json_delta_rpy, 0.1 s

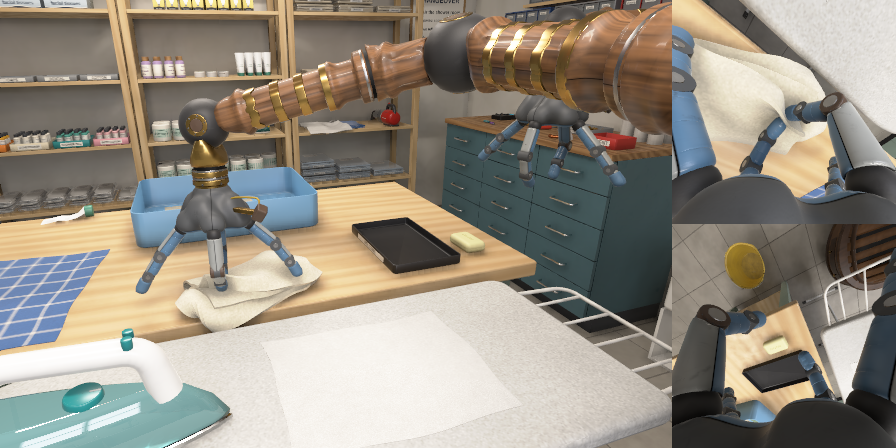R 677 -81 183, 0 0 -100, -34 94 0, 75, tips 0 -47 179, 146 0 157, 0 47 179, -146 0 157. L 690 593 43, -9 1 -100, -99 12 9, 4, tips 0 14 170, 136 0 165, 0 -9 166, -135 0 166. Camera -67 622 424, 89 -29 -35, -32 -95 -2

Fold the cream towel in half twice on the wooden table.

{"right": {"grip": 0.39}, "left": {"position": {"x": 0.7, "y": -0.4, "z": 0.2}, "grip": 0.00, "thumb": {"thumb_x": 0.0, "thumb_y": -3.3, "thumb_z": 1.1}, "index": {"index_x": -3.2, "index_y": 0.0, "index_z": 1.8}, "middle": {"middle_x": 0.2, "middle_y": 1.5, "middle_z": 0.0}, "ring": {"ring_x": 3.4, "ring_y": 0.0, "ring_z": 1.3}}}
